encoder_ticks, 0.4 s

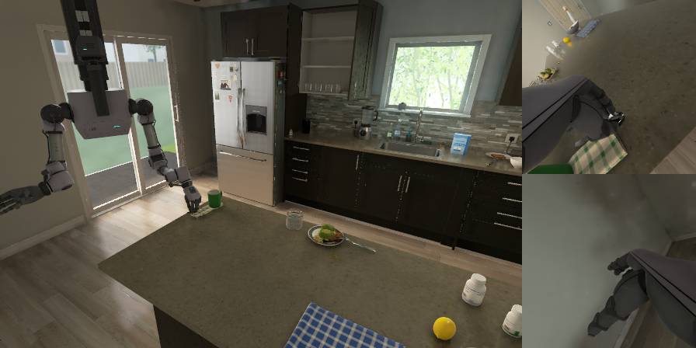R joints 5 8 118 113 86 -41, 498 -437 324, 78 -59 -20, -60 -80 0, 96, tips 15 -12 123, 26 105 124, 5 106 126, -16 106 122, -40 102 103. L joints -1 5 97 -1 -62 13, 470 316 60, -4 -2 -100, -98 -18 4, 15, tips 15 -30 124, 22 -60 125, 5 -60 125, -12 -42 58, -28 -39 52. Torso joints 683. Base. Camera 1868 -134 852, -77 51 -37, 55 83 0
2104,2139,3393,3338,3028,1580,96,15,-12,123,26,105,124,5,106,126,-16,106,122,-40,102,103,2032,2107,3153,2034,1348,2194,15,15,-30,124,22,-60,125,5,-60,125,-12,-42,58,-28,-39,52,683,0,0,2048

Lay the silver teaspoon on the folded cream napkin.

2104,2140,3393,3338,3028,1580,96,15,-12,123,26,106,125,5,106,125,-16,106,122,-39,102,103,2051,2105,3113,1940,1285,2399,0,16,-36,123,22,-59,124,5,-57,124,-12,-42,59,-27,-40,53,683,0,0,2048
